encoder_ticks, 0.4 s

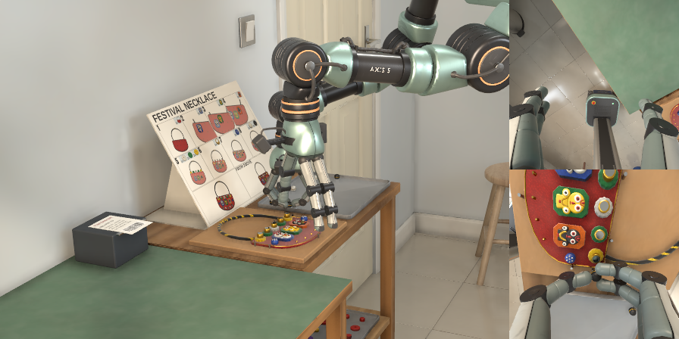R joints -4 22 80 22 -77 37, 385 -388 43, 0 0 -100, 76 -65 0, 4, tips 0 -12 130, 12 10 131, -12 10 131. L joints 41 -12 58 -9 -99 96, 614 134 243, 0 0 -100, 0 -100 0, 126, tips 0 75 145, 12 -74 147, -12 -74 147. Torso joints 945. Base. Camera 1195 1283 699, -38 -88 -29, -91 41 -4
2007,2294,2960,2299,1173,2471,4,0,-12,130,12,10,131,-12,10,131,2513,1917,2710,1947,916,3142,126,0,75,145,12,-74,147,-12,-74,147,945,0,0,2048

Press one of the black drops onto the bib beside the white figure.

2057,2175,2950,2178,1137,1990,1,0,-10,129,12,8,130,-12,8,130,2512,1917,2711,1947,916,3142,126,0,75,145,12,-74,147,-12,-74,147,945,0,0,2048
